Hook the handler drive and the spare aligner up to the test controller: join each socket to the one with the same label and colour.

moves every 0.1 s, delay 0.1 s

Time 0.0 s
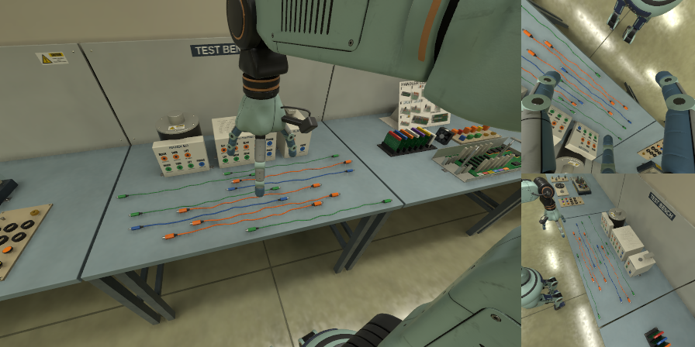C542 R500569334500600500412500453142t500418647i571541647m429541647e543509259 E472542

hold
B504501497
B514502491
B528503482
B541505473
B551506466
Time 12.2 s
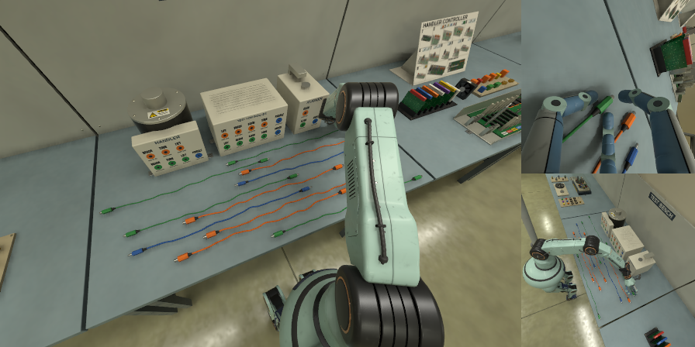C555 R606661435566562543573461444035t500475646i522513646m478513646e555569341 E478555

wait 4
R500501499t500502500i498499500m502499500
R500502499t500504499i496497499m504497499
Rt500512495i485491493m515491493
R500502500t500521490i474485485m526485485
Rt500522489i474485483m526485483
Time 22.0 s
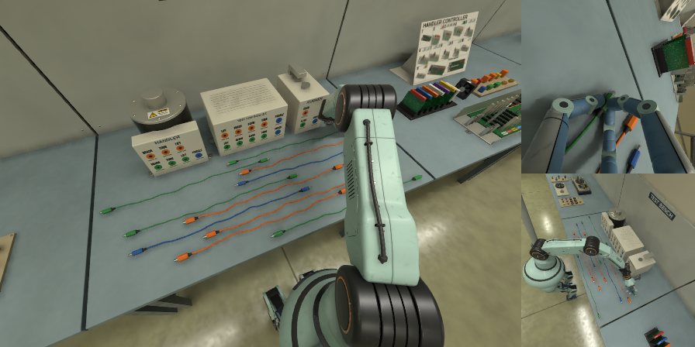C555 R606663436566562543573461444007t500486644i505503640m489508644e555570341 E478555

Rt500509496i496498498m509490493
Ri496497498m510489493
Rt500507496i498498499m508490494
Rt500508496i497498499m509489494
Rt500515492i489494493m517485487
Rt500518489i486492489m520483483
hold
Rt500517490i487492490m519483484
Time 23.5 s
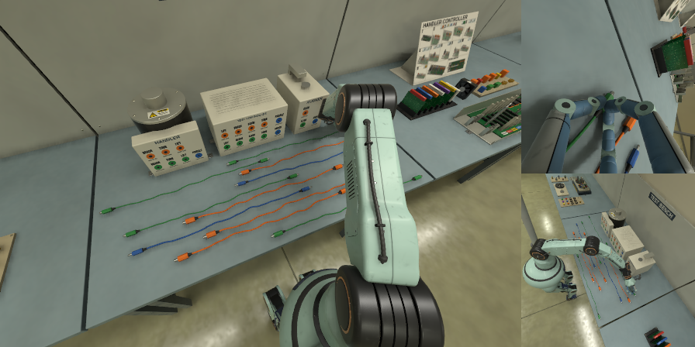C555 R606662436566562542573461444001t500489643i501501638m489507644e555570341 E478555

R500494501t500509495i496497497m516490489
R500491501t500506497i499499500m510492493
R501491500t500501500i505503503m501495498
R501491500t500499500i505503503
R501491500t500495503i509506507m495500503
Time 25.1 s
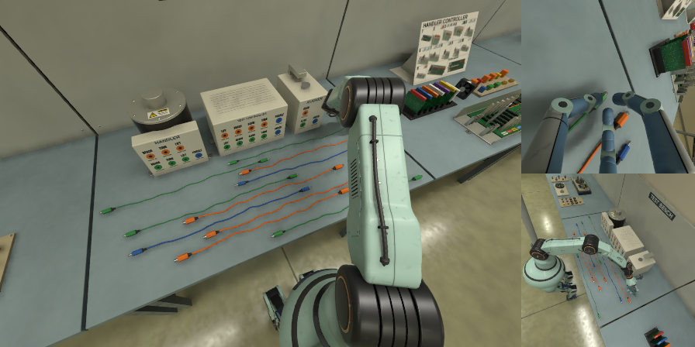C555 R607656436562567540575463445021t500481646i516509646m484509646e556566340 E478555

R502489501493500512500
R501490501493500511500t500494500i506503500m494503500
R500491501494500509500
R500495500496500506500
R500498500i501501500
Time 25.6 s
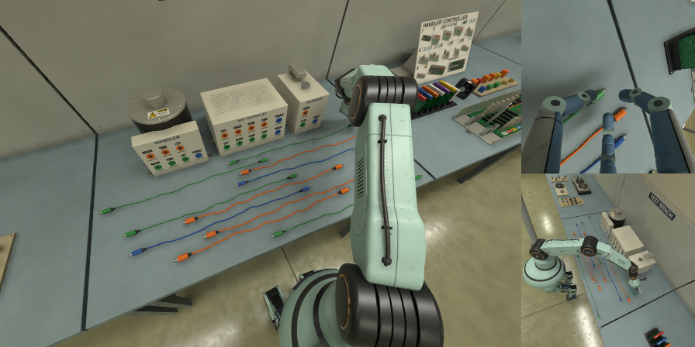C555 R607651436548582531581471449039t500472647i524513647m476514647e560564339 E478555

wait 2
Rt500499500i501501500
Rt500489503i509505503m491505503
Rt500473505i525515505m475514505
Rt500457502i536521502m461522501
Rt500460498i538522497m462522497
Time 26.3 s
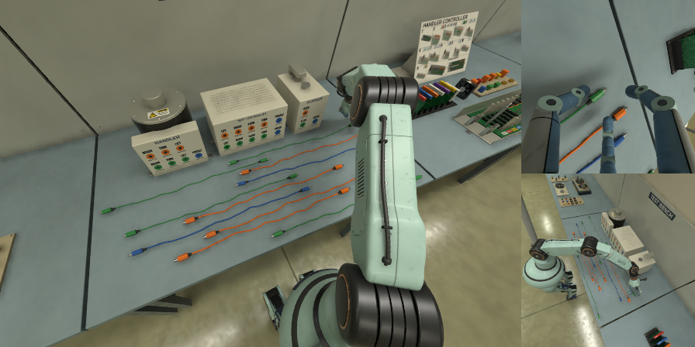C555 R607651436547583530582472449089t500447652i545526652m454526652e561565339 E478555

Rt500472495
Rt500486496m488507496
hold
hold
hold
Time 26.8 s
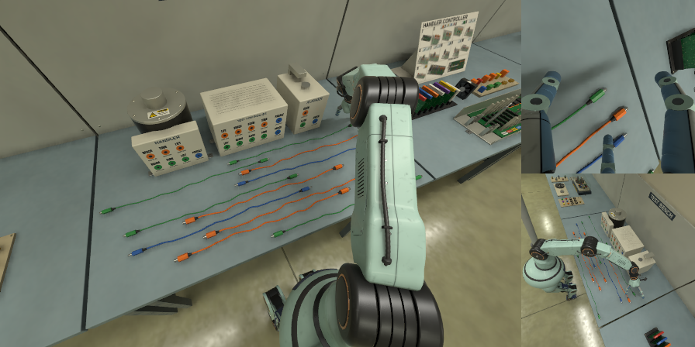C555 R607651436547583530582472449142t500418647i570541647m430540647e561565339 E478555

Rt500509500i493496499m507496499
Rt500513500i490494500m510494500
Rt500512500m510495500
Rt500508500i491495500m510495500
Rt500506500i491495500m510495500
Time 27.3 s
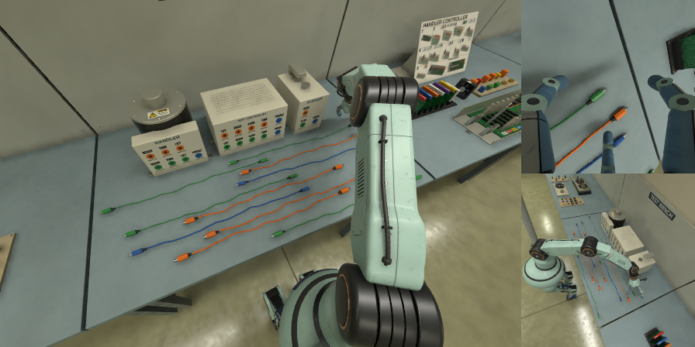C555 R607651436547583530582472449124t500431647i561535647m440535647e561565339 E478555

Rt500505500i491495500m509494500
Rt500505500i491495500m509494500
Rt500506500i491495500m510494500
Rt500507500i491495500m510495500
Rt500508499i491494499m510494499
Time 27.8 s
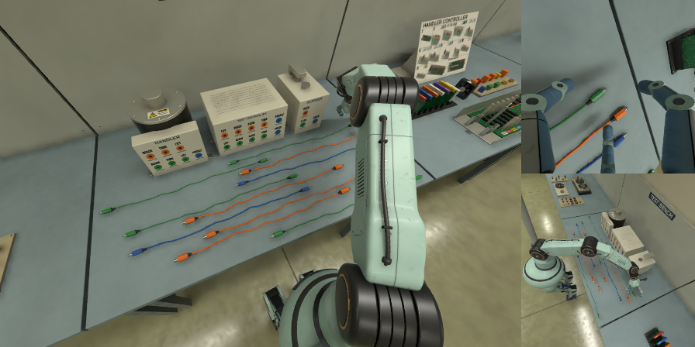C555 R607651436547583530582472449093t500441647i546527647m455526647e561565339 E478555

Rt500509500i490494498m510494495
Rt500509500i490494493m510494491
Rt500508500i490494490m512493487
Rt500511496i489494488m510494490
Rt500512492i490494492m509495494
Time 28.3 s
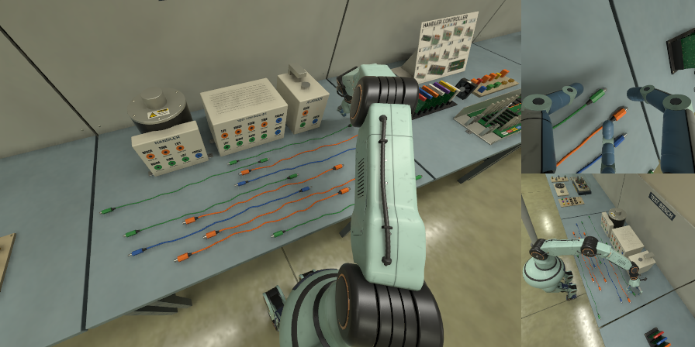C555 R607651436547583530582472449063t500452647i532518639m471517636e561565339 E478555

Rt500512489i491495495m508496498
Rt500512489i493496498m505497499
Rt500510493m503498500
Rt500508497
Rt500505499
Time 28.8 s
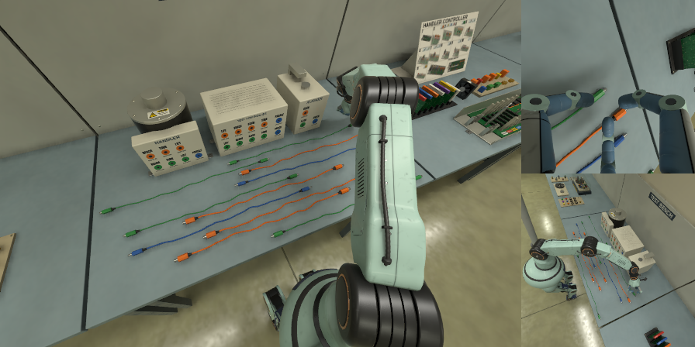C555 R607651436547583530582472449035t500471633i521512632m479512632e561565339 E478555

Rt500505500
Rt500495502i496498499m505498498
Rt500502500i500500501m501500500
hold
Ri501501501m498501501
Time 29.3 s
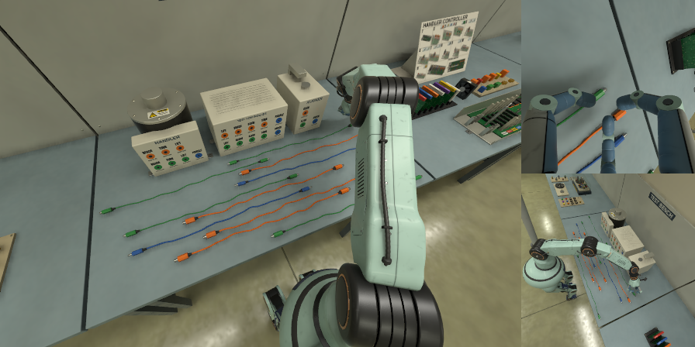C555 R607651436547583530582472449030t500474633i519511632m482511632e561565339 E478555

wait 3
Rt500499501i501500501m499500501
Rt500491508i509505508m491505508
Rt500472515i526515515m474515515
Rt500452514i542524514m458524514
Rt500456507i541524506m459524506
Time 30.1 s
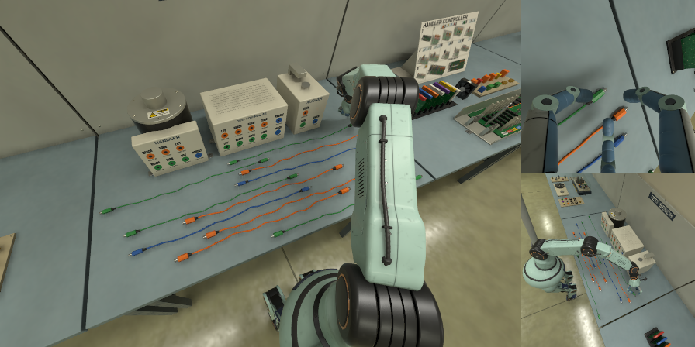C555 R607651436547583530582472449064t500460645i535520645m465520645e561565339 E478555

Rt500469500i526515500m474515500
Rt500485497i514508497m486508497
hold
hold
R500500500501500499500t500507500i494496500m507496500
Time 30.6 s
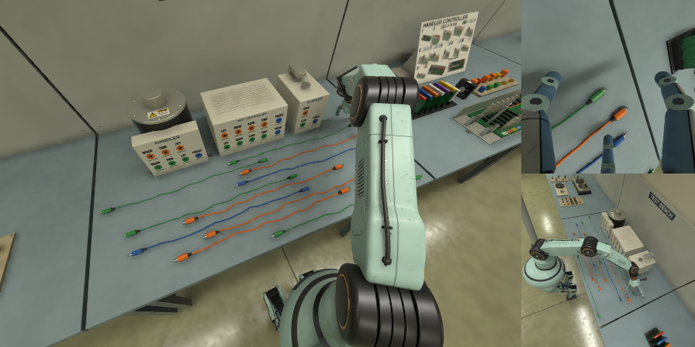C555 R607651436547583530582472449142t500419647i571541647m429541647e561565339 E478555

R499501500502500497500t500514500i490494500m510494500
R499502500503500495500m510494500
R499503501504500493500t500508499i492495499m509495499
R500504500505500493500t500505499i491495499m509495499
R500505500505500493500t500504500i491495500m510495500
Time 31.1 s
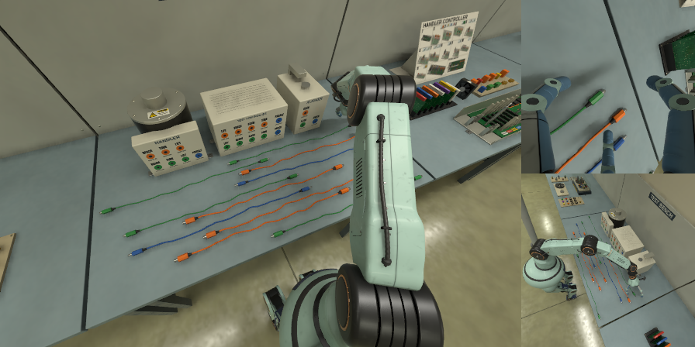C555 R607652436555576535579468447115t500434646i557533647m444532647e559563338 E478555

R500506499504501493500t500505500i490494500m510494500
R499507500504501493500t500507500i489494500m511494500
R500508500504501492500t500508500i490494500m510494500
R500508500504501493500t500508500i490494500m510494500
R499507500504500495500t500508500i490494500m510494500
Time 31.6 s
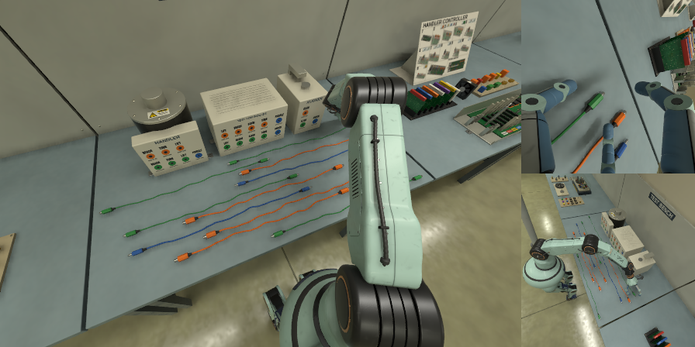C555 R607656436565565540573462443086t500444646i542524647m459524647e556566340 E478555

R499505501503500496500t500508500i490494500m510494500
Rt500508500i489494500m510494500
R500501500t500512500i489494500m510494500
Rt500512500i489494500m510494500
Rt500512500i489494500m510494500
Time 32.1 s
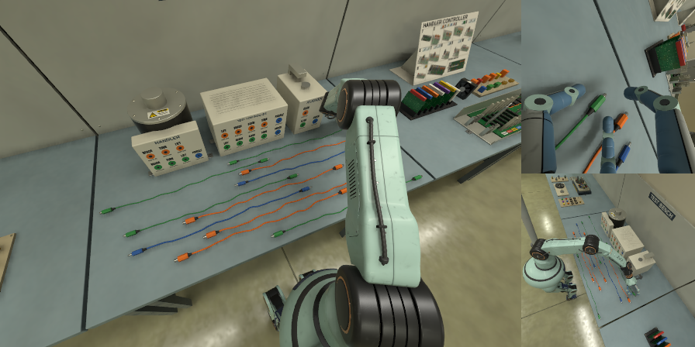C555 R607657436567562541572461442057t500457647i529516647m472516647e555567340 E478555

Rt500512500i495497500m504497500
Rt500512500i495497500m505497500
Rt500512500
Rt500503499i493496498m507496498
Rt500499500i499499500m501499500
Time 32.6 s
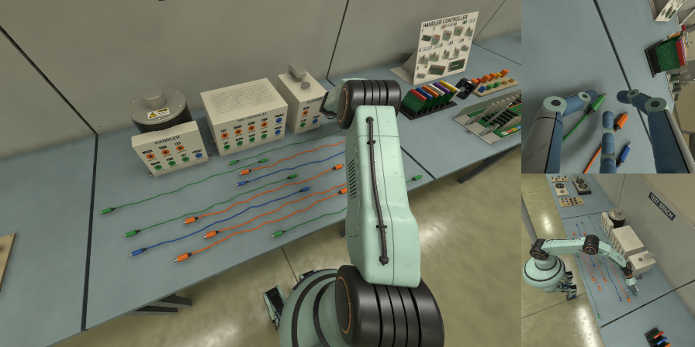C555 R607657436567562541572461442031t500475647i520511647m480511647e555567340 E478555

Rt500505498i493496497m507496497
Rt500515495i485492492m515492492
Rt500500501i502501501m498501501
Rt500497502m494504503
Rt500494503
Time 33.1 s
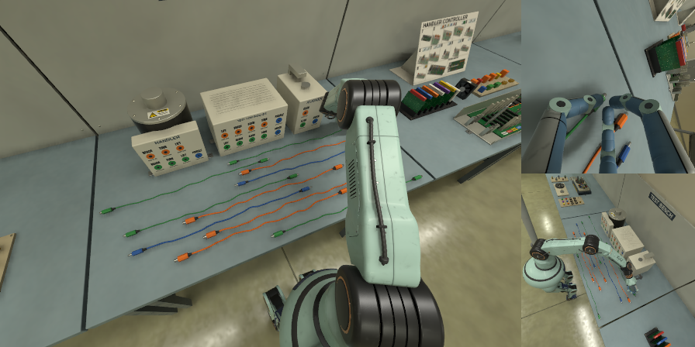C555 R607657436567562541572461442014t500481645i511507644m488507643e555567340 E478555

hold
Rt500501500i502501500
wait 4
R500501500
R500504500
R500507500
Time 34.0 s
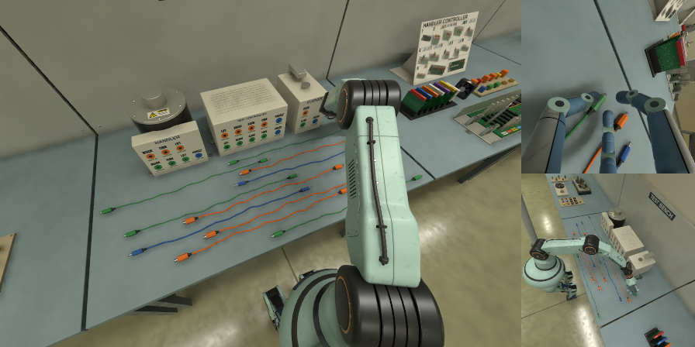C555 R607657436567562541572461442028t500478646i519511647m481511647e555568341 E478555

R500509500
R500508500
R500506500
R500504500
R500504500
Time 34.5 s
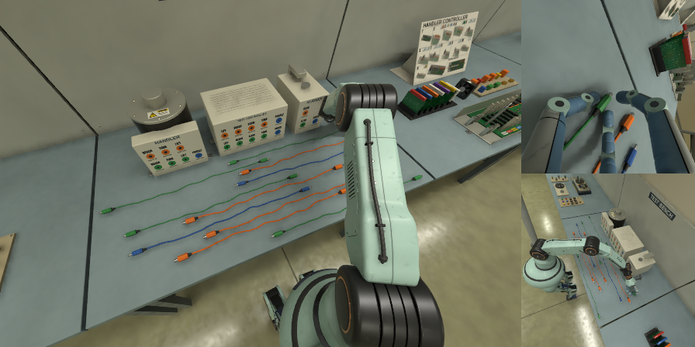C555 R607661436567562541572461442028t500478646i519511647m481511647e555570341 E478555

R500504500
hold
R500502500
Rt500499501
hold
Rt500503501i496498500m504497500
Rt500504500
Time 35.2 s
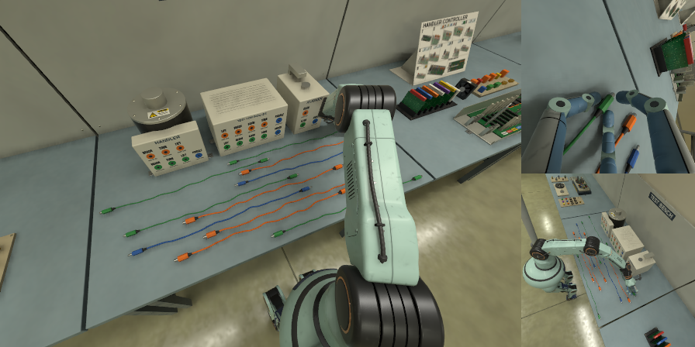C555 R607662436567562541572461442027t500480646i519511647m482511647e555571342 E478555

Rt500505500i496498500m505497500
Rt500501500i499500500m501499500
Rt500503499i496497498m505497498
hold
Rt500503499i496497498
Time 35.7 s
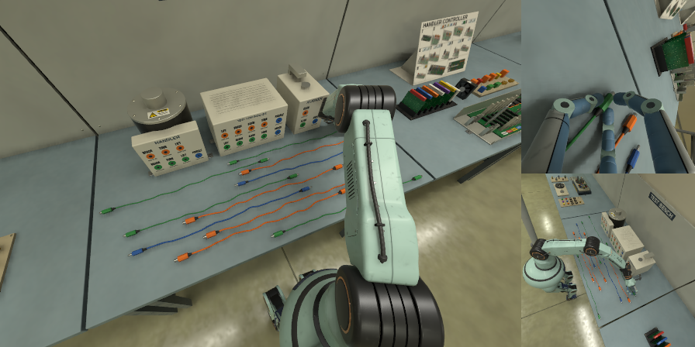C555 R607662436567562541572461442016t500484646i514508646m486508646e555571342 E478555

Ri498499499
hold
Ri499500500
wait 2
R500498500
R500496500
R500495500
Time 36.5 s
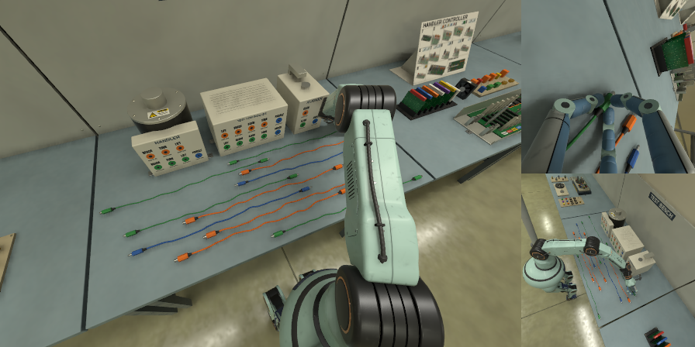C555 R607662436567562541572461442013t500485646i511506645m487508646e555571341 E478555

R500495500t500503499m502496499
R500492500
R500488499
R501486499
R501486500
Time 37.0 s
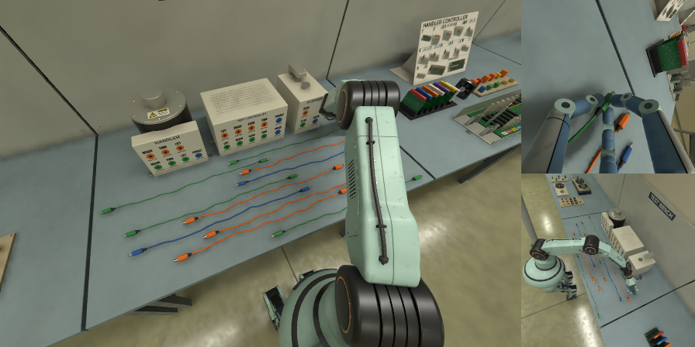C555 R607657436567562541572461442013t500485646i511506645m487508647e555568341 E478555

R500487501
R500487501
hold
R500498500
hold
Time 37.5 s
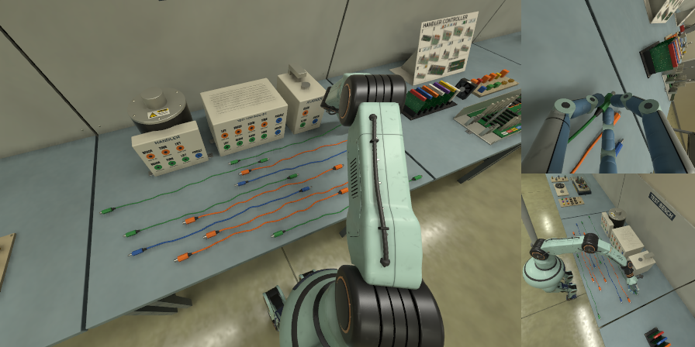C555 R607652436567562541572461442013t500485646i511506645m487508647e555564339 E478555

hold
R498497496500496499500
R495494490500492499500
R491491485500489500500
R489490482500486500500
R487491481500484500500
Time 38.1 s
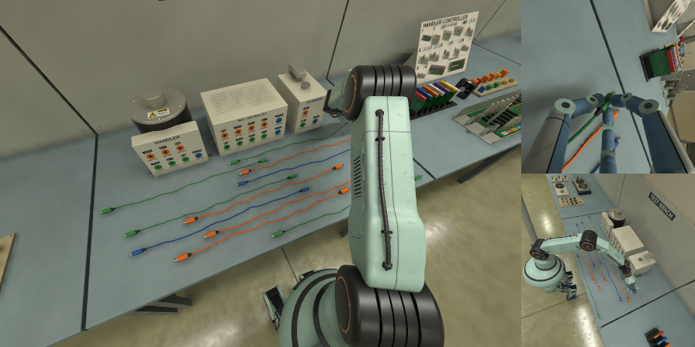C555 R605649433563561548577460450013t500485646i511506645m487508647e555556336 E478555

R486493481500484501500
R486495484500484501500
R485497485500484500500
R484499485499484500500
R483499485499484500500
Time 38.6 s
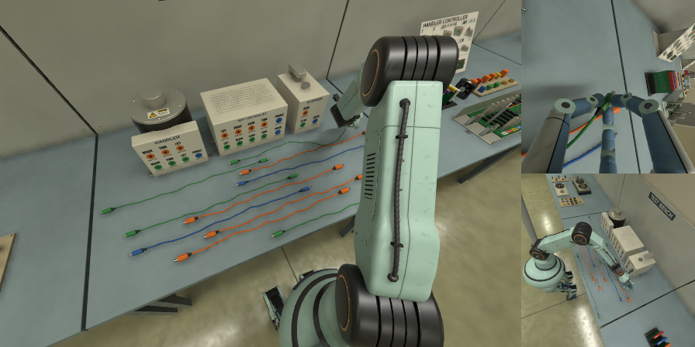C555 R597646424546561565588461475013t500485646i511506645m487508647e555542327 E478555

R483500486500484500500
R483500487500484500500
R481500487500483500500
R480500487500483501500
R479500487500483501500
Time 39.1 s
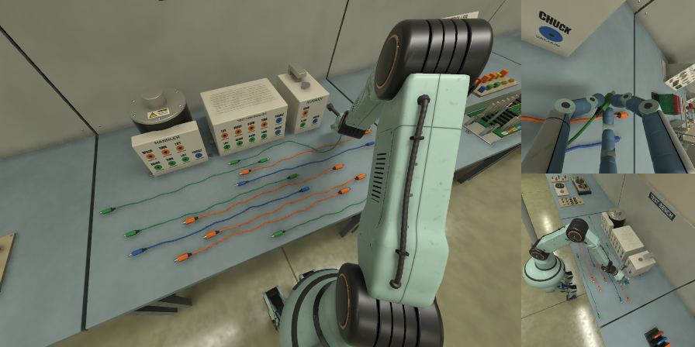C555 R587645416525561575592460503013t500485646i511506645m487508647e557536321 E478555

R479500488500484500500
R477501489500484500500
R475502491500483500500
R472504493501483501500
R469507496501484501500
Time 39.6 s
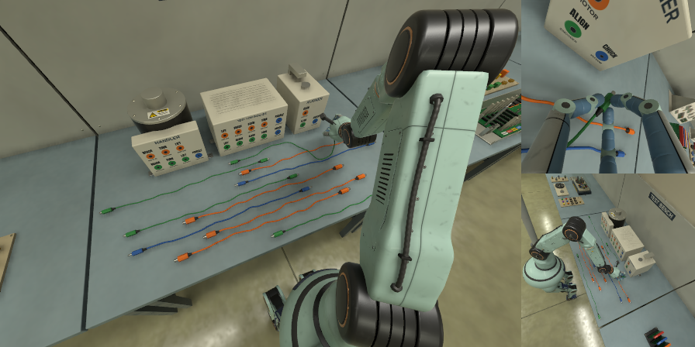C555 R574646410501561579587460530013t500485646i511506645m487508647e558533319 E478555

R468509499501484500500
R468510501502483500500
R472509502502483501500
R479507503501484501500
R487504502501488500500
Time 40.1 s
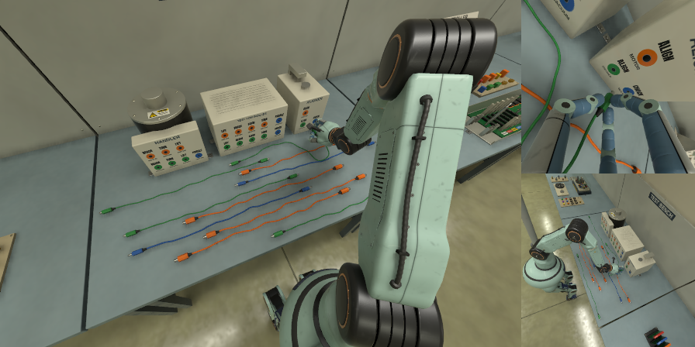C555 R555651409474559577573459556013t500485646i511506645m487508647e558537323 E478555

R494502501501491500500
hold
hold
hold
hold
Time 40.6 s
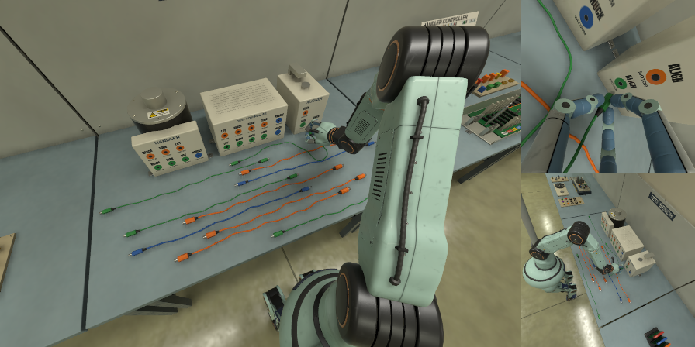C555 R552651409466558574566459563013t500485646i511506645m487508647e559539324 E478555

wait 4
R499501504500501500500
R497501509499502500500
R496500510499503500500
R496500510499503500500
R496500510499503500500
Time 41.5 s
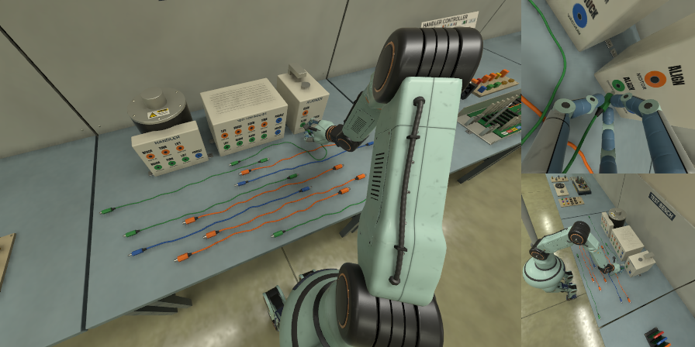C555 R551652413469559574568460561013t500485646i511506645m487508647e557540325 E478555

R496500509
R497500505500501500500
R499500502500501500500
hold
hold
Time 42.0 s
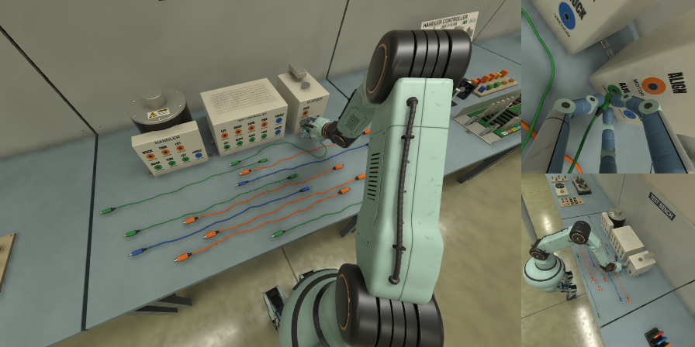C555 R550652416470560574570460560013t500485646i511506645m487508647e556540325 E478555

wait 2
R500499500
R500499501
hold
R499500502
hold
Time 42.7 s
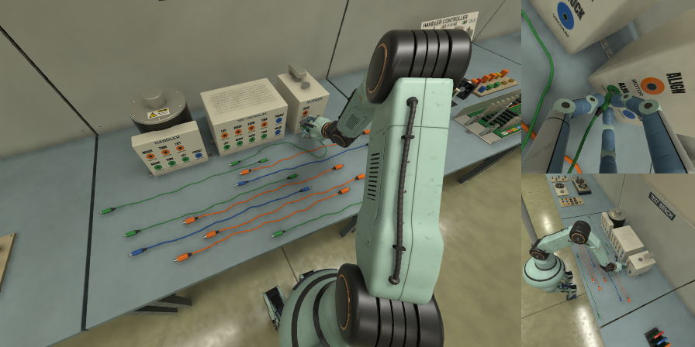C555 R550652416471560575570460560013t500485646i511506645m487508647e556540325 E478555

R499500501m504497498
R499500502
hold
R499501502
R499500503
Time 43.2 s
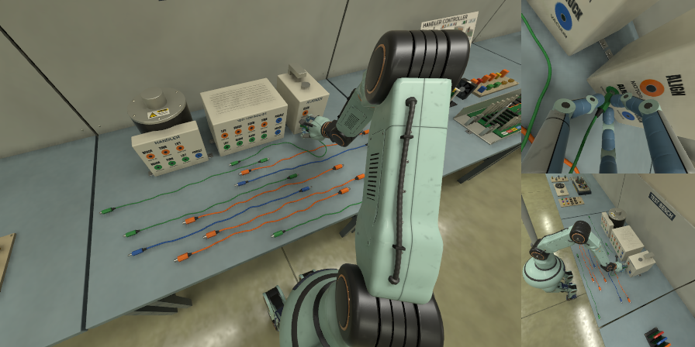C555 R549652417471560574570460560013t500485646i511506645m487508647e556541326 E478555

R500500500
hold
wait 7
Rm502496498
hold
hold
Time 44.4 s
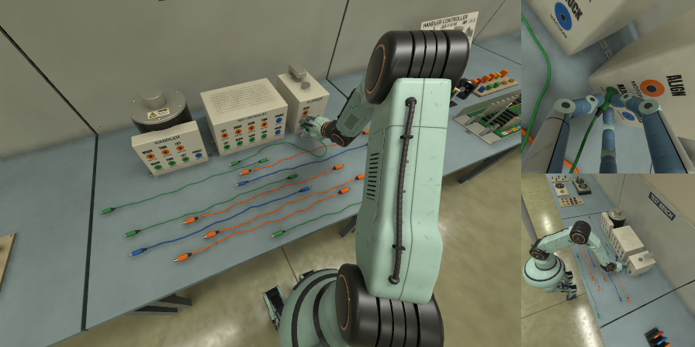C555 R549652417471560575570460560013t500485646i511506645m487508646e556541326 E478555

hold
R499500501
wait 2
R499500502
hold
R499500502
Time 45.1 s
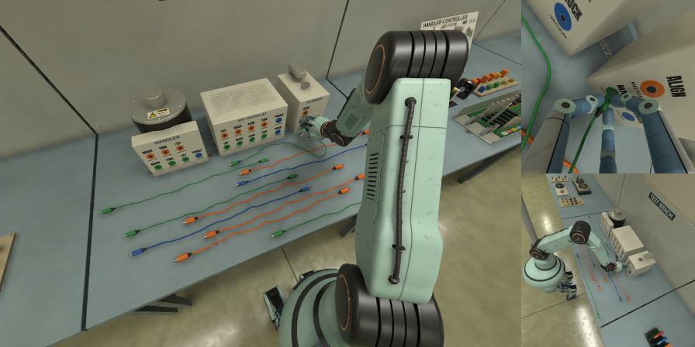C555 R549652417471560574570460560013t500485646i511506645m487508646e555541326 E478555

hold
R499500503
hold
R499500503
R499500502
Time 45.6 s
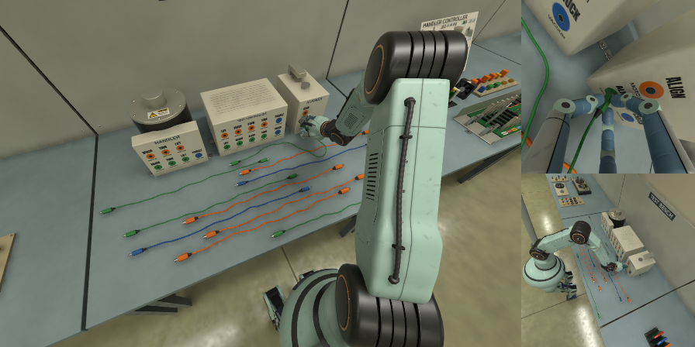C555 R549652418471560574570460560013t500485646i511506645m486507646e555541326 E478555

R499500502m503499499
R498500502
R499500502
hold
R500501501
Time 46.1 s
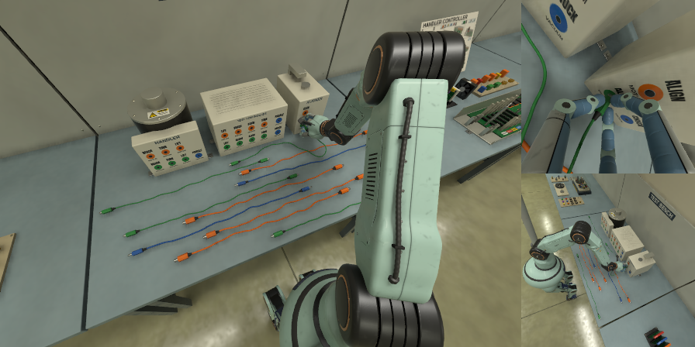C555 R548652419471560575570460560011t500486646i511506645m487507646e555541326 E478555

hold
hold
R499500501
hold
hold
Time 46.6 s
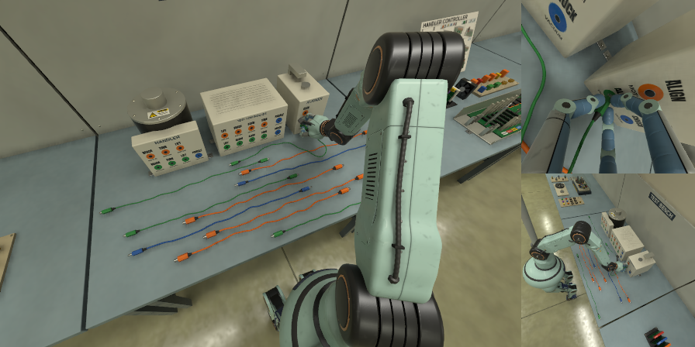C555 R548652419471560574570460560011t500486646i511506645m488507646e555541326 E478555

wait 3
Rt500504498i496498499m505497498
Rt500505498i496497498m506496497
hold
Rm505496498
hold
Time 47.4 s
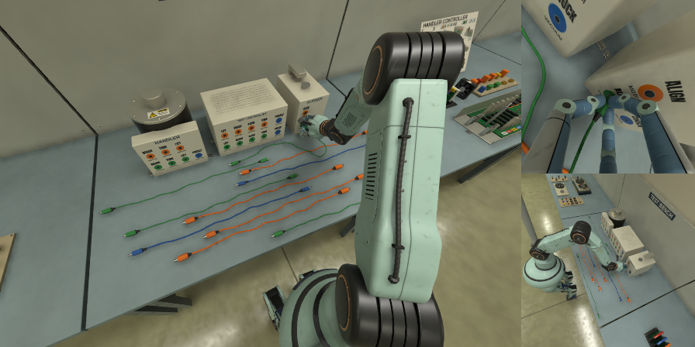C555 R548652419471560575570460560007t500487645i507504643m489507645e555541326 E478555

Ri499500500
hold
Rt500503499i501501501m504496498
Ri502501501m503496498
Rt500502499i503502501m502497499
Rt500501500i504502502m500498500
hold
Rt500501500
hold
R499500502t500500499i501501501m501499500
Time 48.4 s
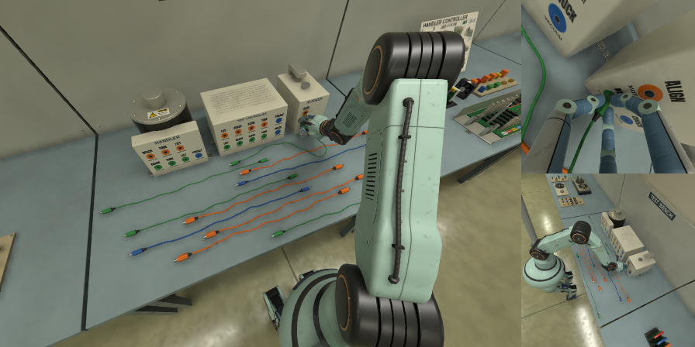C555 R548652419471560575570460560011t500486646i511506645m487507646e555541326 E478555

Ri502501501m500499500
hold
R500500502t500501500i501500500m502499499
Rt500503500i498499499m504498498
R499501501
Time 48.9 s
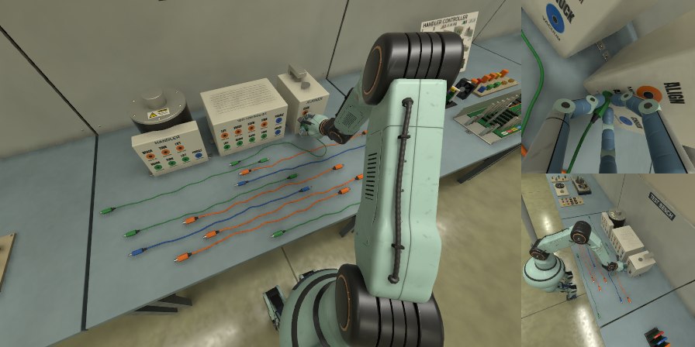C555 R548652420471560575570460560013t500486646i512506646m487507647e555541326 E478555

Rt500503499i497499499m505497498
Rm504497498
R500500501
Ri501500500m503497498
Rt500501500m502498499
Ri502501501
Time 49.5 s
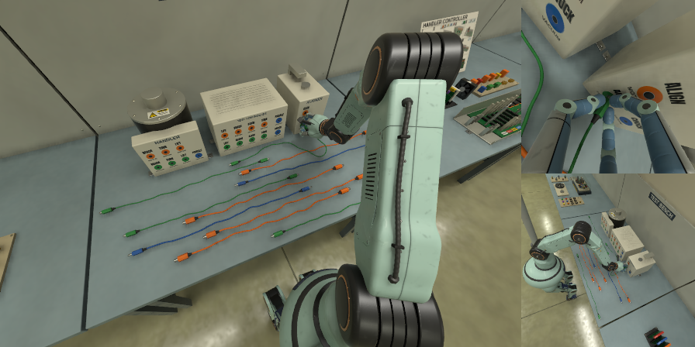C555 R548652420471560574570460560010t500487646i509505645m488508646e555542327 E478555

Rm501498500
Rt500502499m502497499
Rt500505498i496498498m507495497
Rt500507496i493496496m510494494
hold
Rt500506497i496498498m508493495
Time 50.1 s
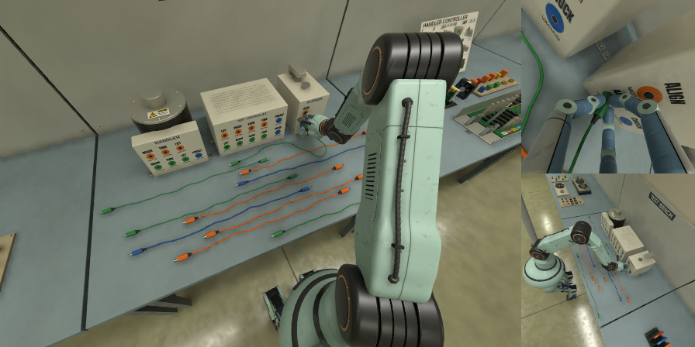C555 R548652420471560575570460560007t500488646i507504643m489508646e555542327 E478555

Rt500503499i502501501m504494498
Rt500504499i501501501m505493497
hold
Rt500503499i502502502m503495498
hold
